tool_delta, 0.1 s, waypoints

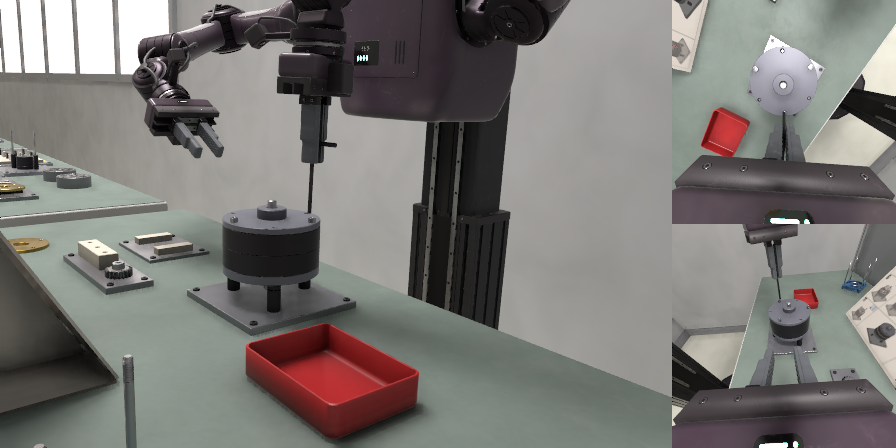R -205 101 960, 57 47 -67, -76 0 -65, 28. L -26 82 765, -2 100 -1, 46 2 89, 5. Base. Camera 293, 1 22 98, 100 -4 0

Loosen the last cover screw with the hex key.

R500500501500501500500 L500500504500500500495 B500501500
